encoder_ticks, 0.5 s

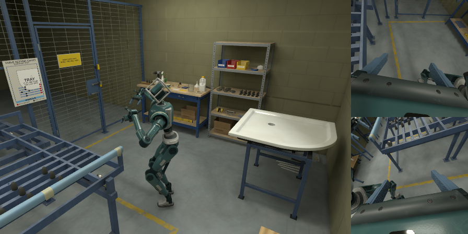R joints -18 68 59 116 -57 90 -27, 339 -361 317, 44 69 -57, 81 -58 -6, 110. L joints 57 63 -21 135 -79 77 7, 366 149 312, 38 -67 -64, -87 -49 0, 110. Torso joints 390. Base. Camera 96 2154 1141, -9 -92 -37, -99 10 0
1848,2822,2721,3372,1399,3072,1739,110,2693,2760,1808,3580,1153,2928,2123,110,390,0,0,2048

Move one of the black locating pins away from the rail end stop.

1849,2820,2723,3374,1399,3073,1740,110,2692,2762,1810,3581,1154,2928,2123,110,390,38,-11,2106
